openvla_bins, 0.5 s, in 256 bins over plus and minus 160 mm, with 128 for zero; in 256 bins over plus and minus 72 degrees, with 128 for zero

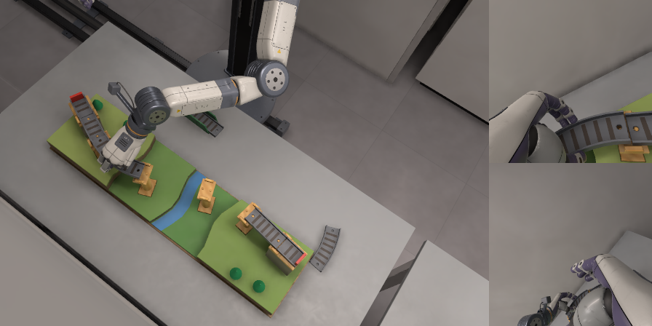R -348 -432 1110, 40 86 -31, -91 41 -3, 96, tips 15 -12 123, 21 106 124, 4 106 125, -13 107 122, -28 104 102. L -348 -18 1197, -29 27 92, 58 -71 39, 39, tips 14 -20 124, 24 -74 125, 6 -74 125, -10 -43 56, -22 -42 51. Base. Camera 2033, 8 -41 -91

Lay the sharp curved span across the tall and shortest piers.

128 128 128 128 128 128 255 128 128 128 128 128 128 128 128 128 128 128 128 128 128 128 127 132 137 128 128 128 64 128 128 128 128 128 128 128 128 128 128 128 128 128 128 128 128 128 128
